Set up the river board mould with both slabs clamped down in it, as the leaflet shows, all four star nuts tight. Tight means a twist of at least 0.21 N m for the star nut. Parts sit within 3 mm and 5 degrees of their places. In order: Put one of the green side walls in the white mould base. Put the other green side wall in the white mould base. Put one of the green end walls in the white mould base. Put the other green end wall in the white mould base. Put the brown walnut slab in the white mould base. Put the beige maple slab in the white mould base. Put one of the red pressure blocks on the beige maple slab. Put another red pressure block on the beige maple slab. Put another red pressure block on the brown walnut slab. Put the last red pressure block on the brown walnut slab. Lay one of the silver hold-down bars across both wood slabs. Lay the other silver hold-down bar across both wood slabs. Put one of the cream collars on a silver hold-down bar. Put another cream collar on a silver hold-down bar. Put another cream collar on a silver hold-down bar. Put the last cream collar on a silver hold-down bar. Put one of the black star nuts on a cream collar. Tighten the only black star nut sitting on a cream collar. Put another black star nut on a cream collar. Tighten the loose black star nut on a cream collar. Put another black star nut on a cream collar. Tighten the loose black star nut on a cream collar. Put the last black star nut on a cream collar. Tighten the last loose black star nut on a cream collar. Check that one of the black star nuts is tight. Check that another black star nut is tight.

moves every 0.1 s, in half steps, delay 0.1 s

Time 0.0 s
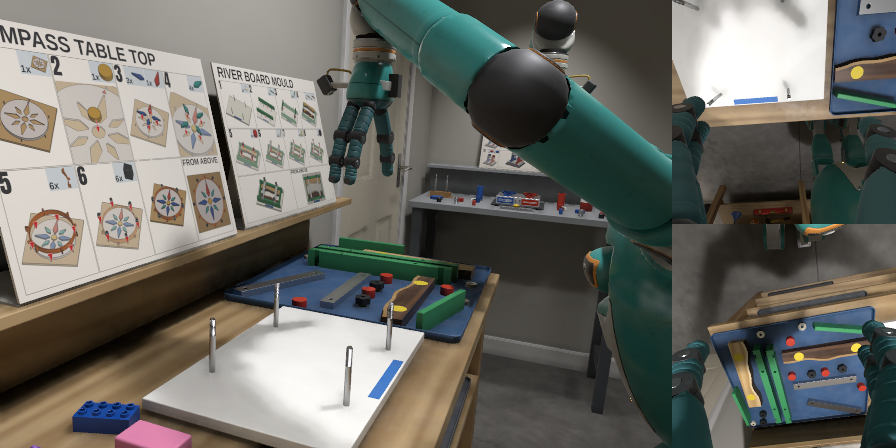C511 R598510514500600500451500413126t500425646i512574647m488574647e622484577 L512518449500600500549500587126t500575645i512426647m488426647e544493390

hold
B500501501
B502504503
B503509505
B505514508
B506518511
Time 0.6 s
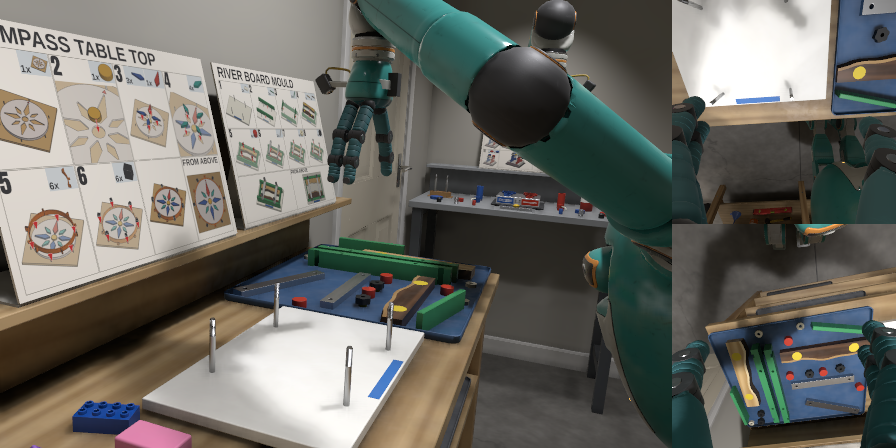C511 R597510513500600500452499412126t500425646i512574647m488574647e619484576 L511518446500600500548500588126t500575645i512426647m488426647e543493388

B507521513
B508525515
B509528517
B510530519
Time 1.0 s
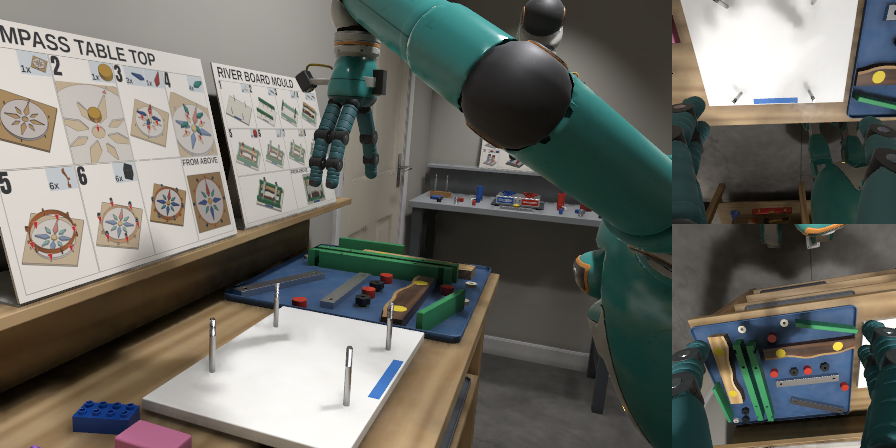C511 R588510504500600500455499411126t500425646i512574647m488574647e608484568 L505518434500600500545500589126t500575645i512426647m488426647e539493377

B511532521
B512535522
B512537522
B512537522
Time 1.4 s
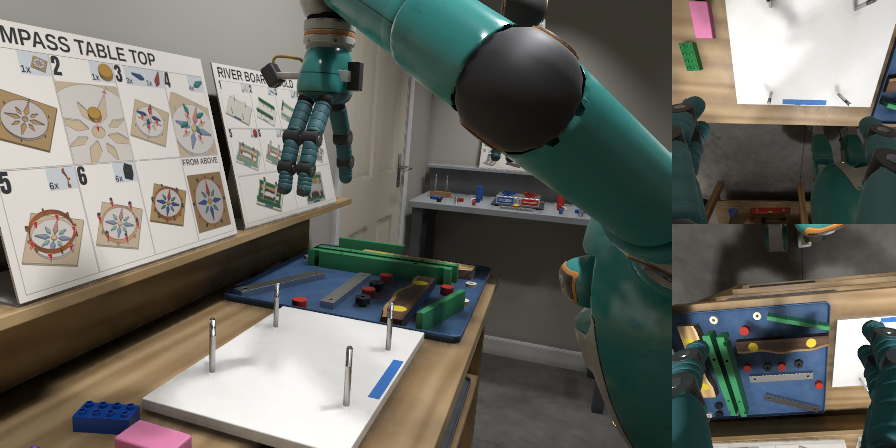C511 R574510489500600500461499408126t500425646i512574647m488574647e590484554 L496518414500600500539500592126t500575645i512426647m488426647e534493359

B512537523
B512536523
B512536522
B512534521
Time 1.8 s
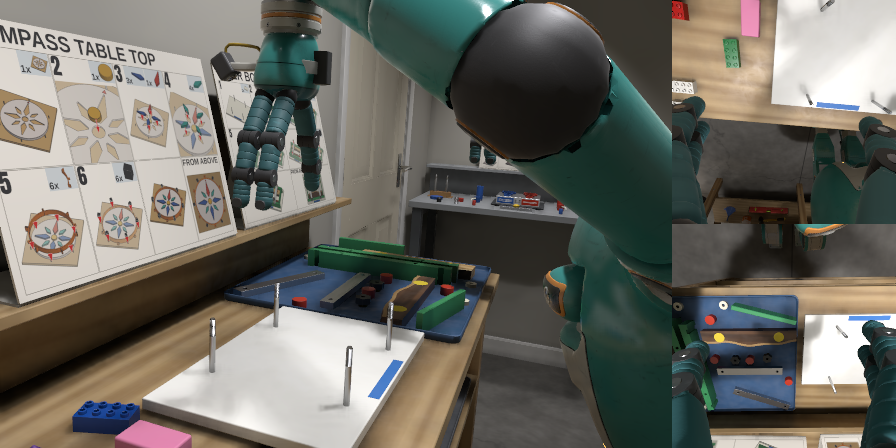C511 R560510471500600500468500405126t500425646i512574647m488574647e571484537 L487518391500600500532500595126t500575645i512426647m488426647e529494339

B511533521
B510531519
B509528517
B508524515
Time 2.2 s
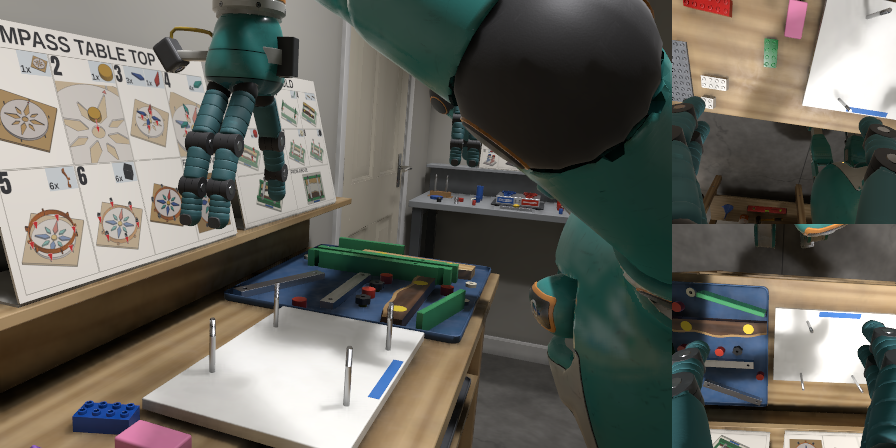C511 R548510454500600500474500404126t500425646i512574647m488574647e555484521 L481518369500600500526500596126t500575645i512426647m488426647e526494320

B507521514
B506517511
B505513508
B504509505
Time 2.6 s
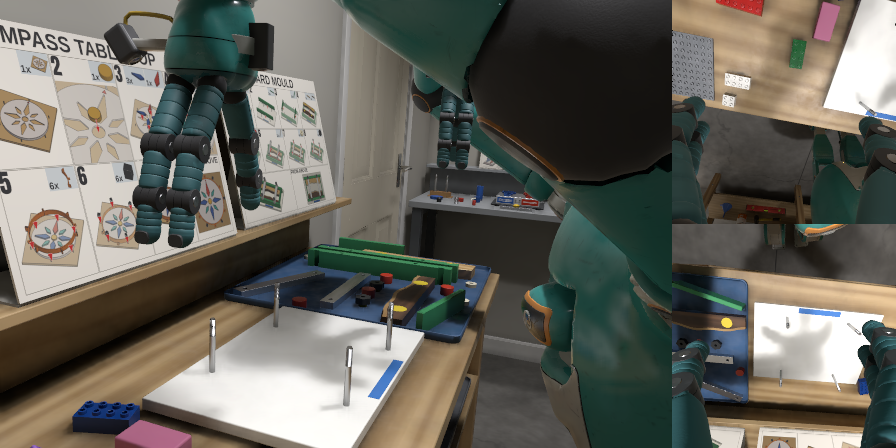C511 R541510442500600500478500402126t500425646i512574647m488574647e546484510 L477518355500600500522500598126t500575645i512426647m488426647e525494308

B502505503
hold
hold
hold
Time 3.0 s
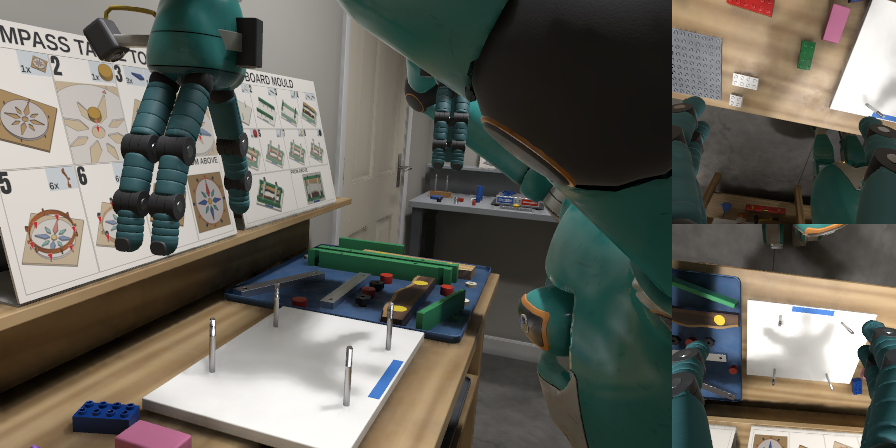C511 R539510439500600500479500402126t500425646i512574647m488574647e543484507 L476518351500600500521500598126t500575645i512426647m488426647e524494305

hold
hold
hold
hold
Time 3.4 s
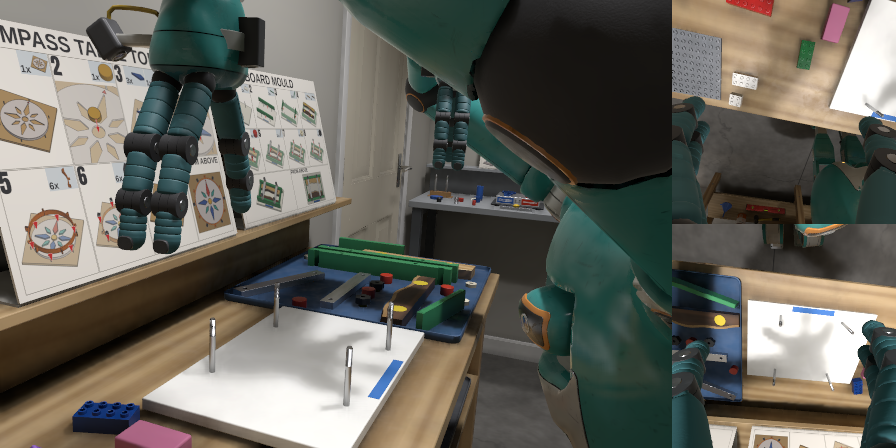C511 R539510440500600500479500402126t500425646i512574647m488574647e543484507 L477518352500600500521500598126t500575645i512426647m488426647e524493305

E498500
E481500
E452500
E422500
E406500
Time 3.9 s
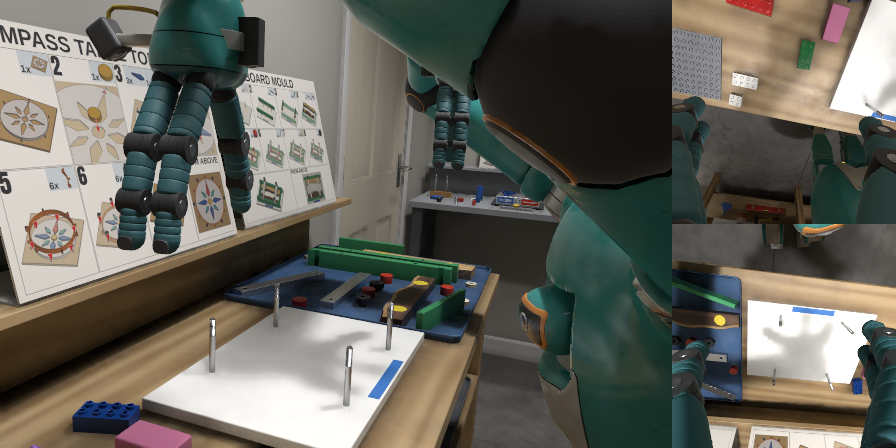C511 R539510440500600500479500402126t500425646i512574647m488574647e543484507 L477518352500600500521500598126t500575645i512426647m488426647e524493305

E410500
E436500
hold
hold
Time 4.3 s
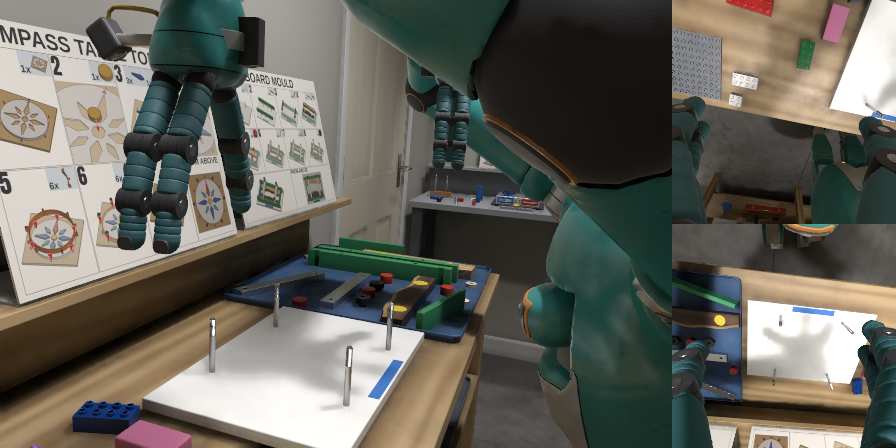C511 R539510440500600500479500402126t500425646i512574647m488574647e543484507 L477518352500600500521500598126t500575645i512426647m488426647e524493305

hold
hold
hold
hold
R500502509t500501500i500499500m500499500
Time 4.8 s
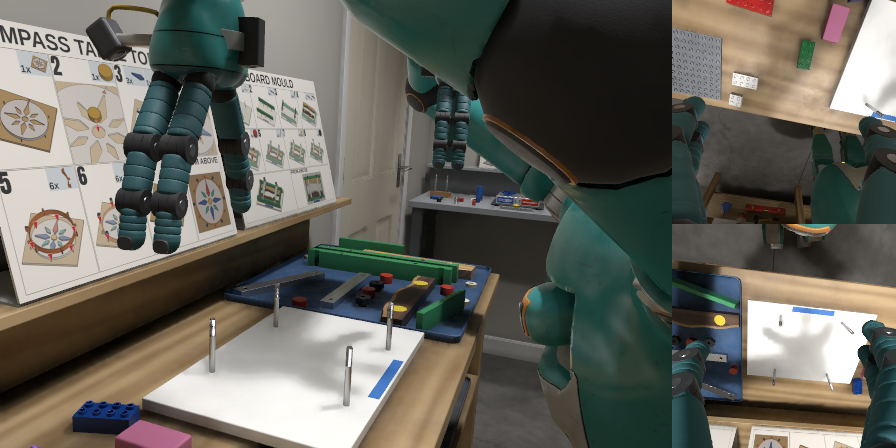C511 R539510440500600500479500402126t500425646i512574647m488574647e543484507 L477518352500600500521500598126t500575645i512426647m488426647e524493305

R498506519t500503500i500497500m500497500e518496522
R498510535500502500500t500509503i500493502m500493502e536490540
R497514551t500503500i500498500m500498500e550490553
R495522570500502500500t500503499i500496499m500496499e562496569
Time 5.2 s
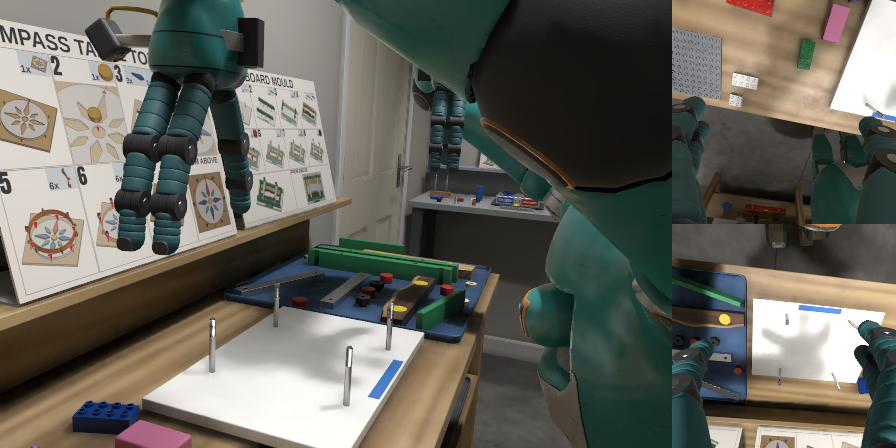C511 R539512445500600500478500402123t500430647i512570648m488570648e547484512 L477518352500600500521500598126t500575645i512426647m488426647e524494305

R492530585500504500500t500505498i500498499m500498499
R490530590500504500500t500502499i500497499m500497499e556532570
R490528590t500506500i500493500m500493500
R494526589500504500500t500502500i500495500m500495500
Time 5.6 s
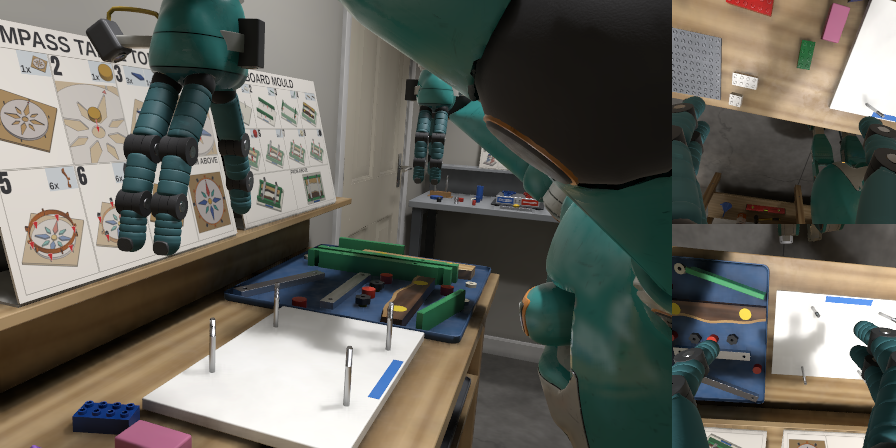C511 R537519464500600499476499403115t500434646i512566647m488566647e560487527 L476518352500600500521500598126t500575645i512426647m488426647e524494305

R494526589t500507500i500492500m500492500
R494528589502504499500t500509500i500495500m500495500
R494530589t500509500i500492500m500492500
R494528589501504502500t500507500i500495500m500495500e569522534
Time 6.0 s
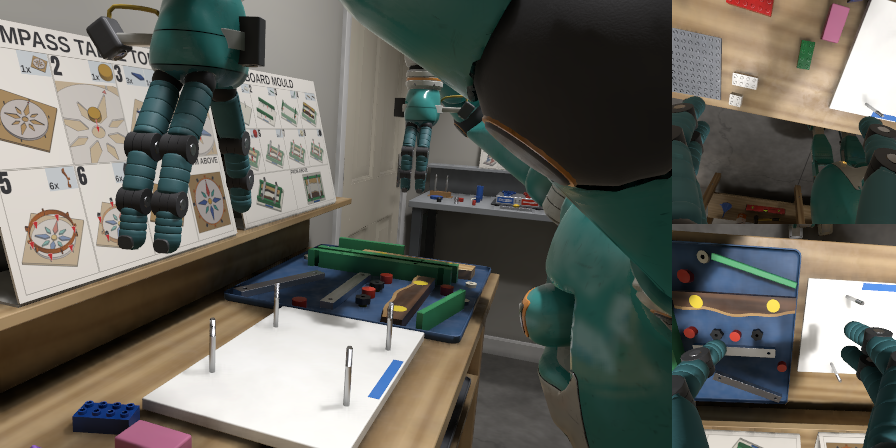C511 R536525484500600499473499404099t500442646i512558647m488558647e573495539 L477518352500600500521500598126t500575645i512426647m488426647e524494305

R493528591501504502500t500506500i500492500m500492500
R493528591t500506500i500490500m500490500
R493530591502504499500t500506500i500492500m500492500
R493528591t500506500i500490500m500490500
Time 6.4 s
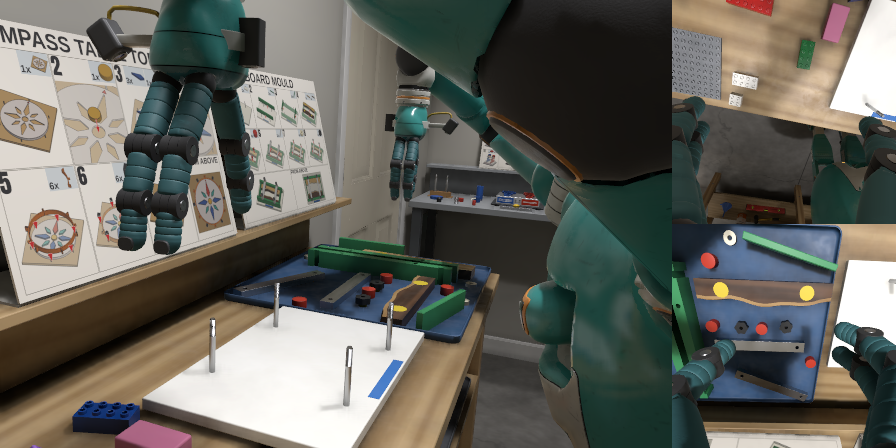C511 R534531504500600499471499404082t500450646i512549647m488549647e588500546 L477518352500600500521500598126t500575645i512426647m488426647e524493305

R494528593502504499500t500506500i500492500m500492500
R493528591501504502500t500507500i500495500m500495500
R493530591501504502500t500507500i500492500m500492500
R493528591t500508500i500495500m500495500
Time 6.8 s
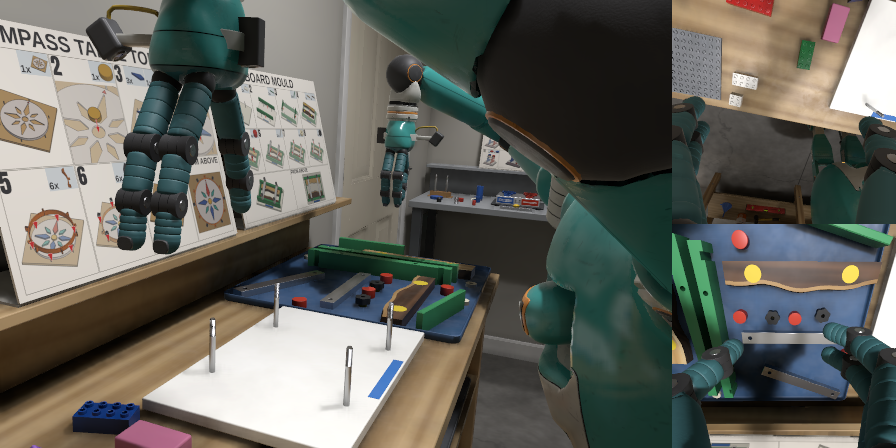C511 R533537525500600499468499405067t500457646i512541647m488541647e599503548 L477518352500600500521500598126t500575645i512426647m488426647e524493305

R495528590502504499500t500511500i500492500m500492500
R494528589t500511500i500494500m500494500
R493530587501504502500t500507499i500493499m500493499
R492536585t500503500i500497500m500497500
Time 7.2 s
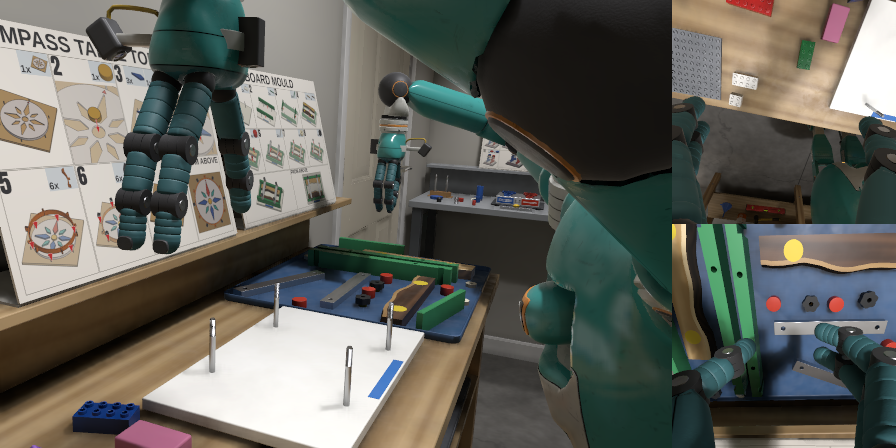C511 R531544545500600499466499406048t500468646i512533647m488533647e603504548 L477518352500600500521500598126t500575645i512426647m488426647e524493305

R492548581503502501500t500505500i500492500m500492500
R493568562503502501500i500496500m500496500
R495582539t500505500i500495500m500495500
R498574519t500504500i500495500m500495500
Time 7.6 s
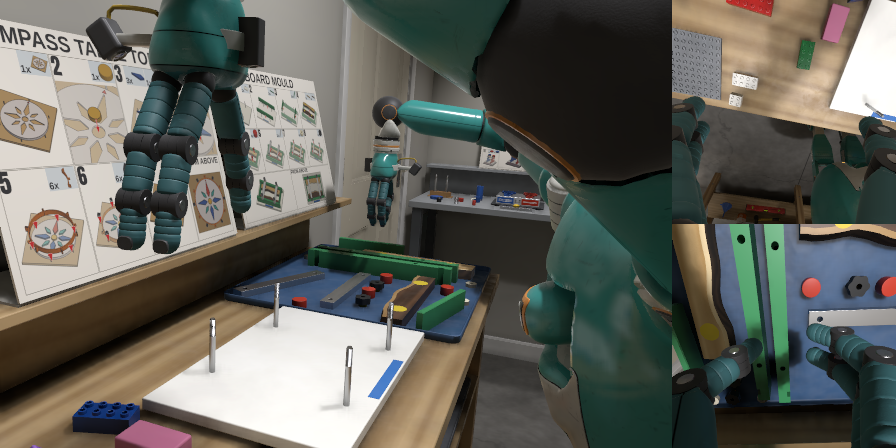C511 R530557561500600500464500407037t500473646i512527646m488527646e603505549 L477518352500600500521500598126t500575645i512426647m488426647e524493305

R500560504t500508498i500494499m500494499
R499540498t500502500i500497500m500497500
R499524498t500509497i500494498m500494498
R499510498t500498501i500500501m500500501
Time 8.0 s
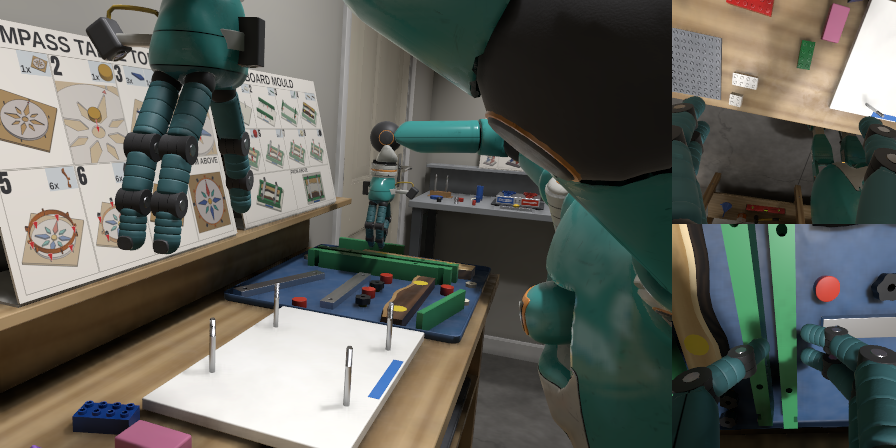C511 R530568562500600500464500407026t500479645i512522646m488522646e603507549 L477518352500600500521500598126t500575645i512426647m488426647e524493305

hold
R500500500i500502501m500502501
hold
Rt500497500i500502500m500502500
R499500498
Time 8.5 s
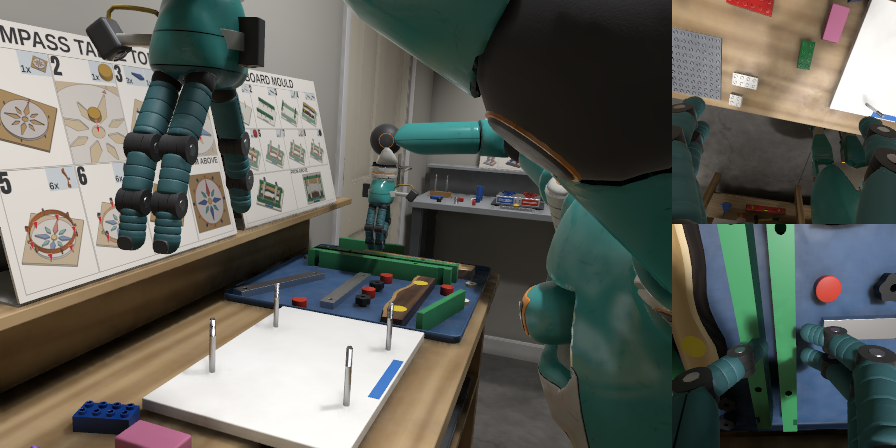C511 R530569562500600500464500407028t500477646i512522647m488522647e603507549 L477518352500600500521500598126t500575645i512426647m488426647e524493305

R498500496t500496500i500504500m500504500
R498502492t500494500i500506500m500506500
R495506487t500496500i500504500m500504500
R494508483t500490500i500511500m500511500
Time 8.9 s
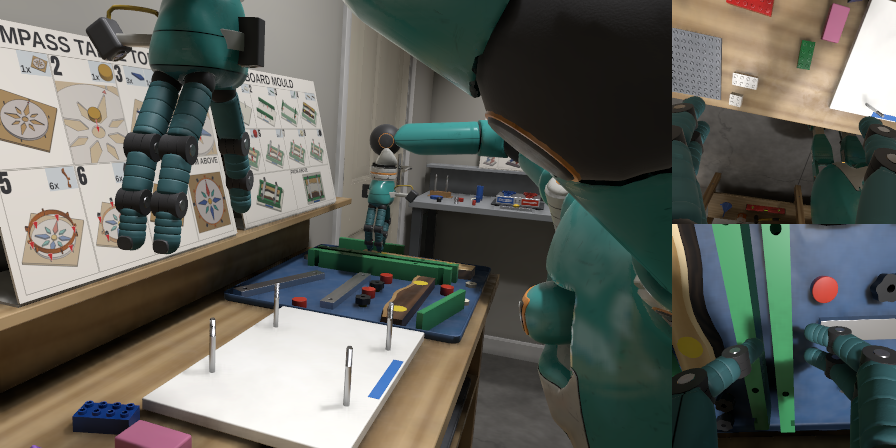C511 R529570561500600500464500407037t500472646i512526647m488526647e603507549 L477518352500600500521500598126t500575645i512426647m488426647e524493305

R493508481499502498500t500497500i500504500m500504500
R493508481t500490500i500511500m500511500
R492510480t500497500i500503500m500503500
R492510480t500489500i500511500m500511500
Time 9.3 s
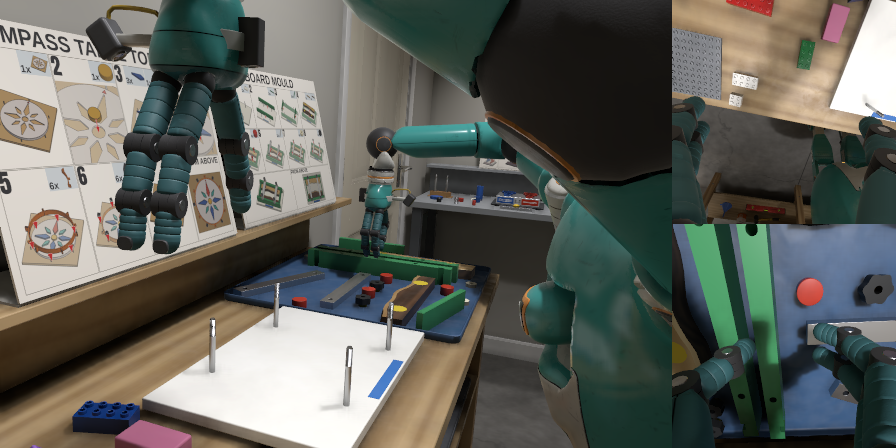C511 R528572556500600500463500407053t500465646i512534647m488534647e602508549 L477518352500600500521500598126t500575645i512426647m488426647e524493305

R494508480t500497500i500503500m500503500
R495508482t500489500i500510500m500510500
R495506487t500497500i500503500m500503500
R496504493t500489500i500511500m500511500
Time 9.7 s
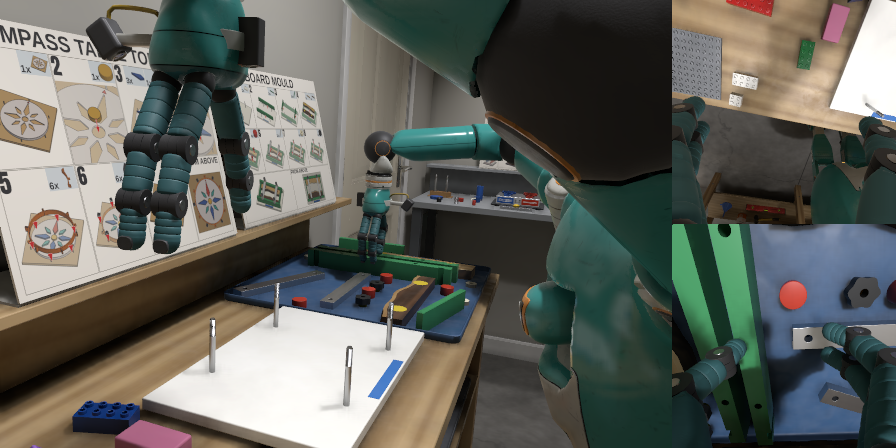C511 R526573552500600500463500407069t500457646i512542647m488542647e600508549 L477518352500600500521500598126t500575645i512426647m488426647e524493305

R498502496t500484500i500517500m500517500
Rt500482500i500518500m500518500
hold
R500500500
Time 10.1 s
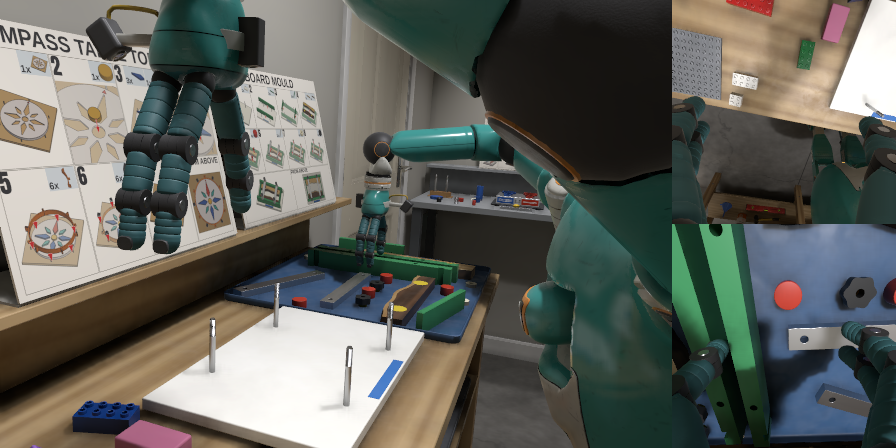C511 R526574551500600500463500407102t500440646i512559647m488559647e600509549 L477518352500600500521500598126t500575645i512426647m488426647e524493305

hold
hold
hold
R499500498
R499502498
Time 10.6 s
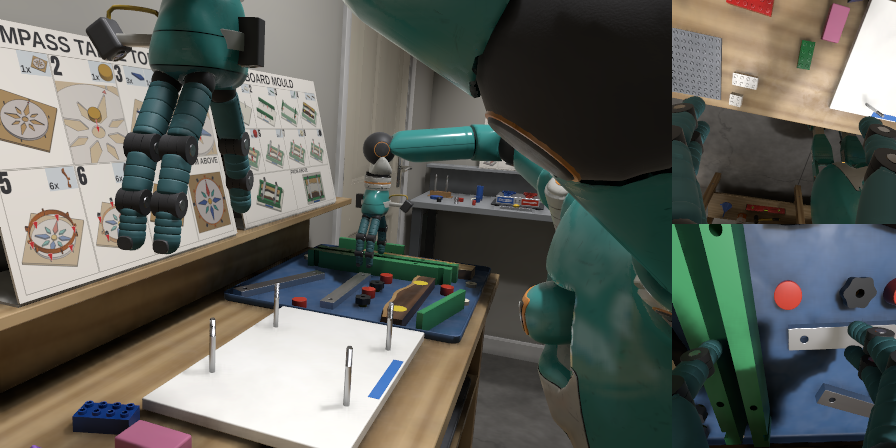C511 R526574551500600500463500407108t500437646i512562647m488562647e600509549 L477518352500600500521500598126t500575645i512426647m488426647e524493305

R500504500
R500508500499498503500
R500510500
R500510500500500500500
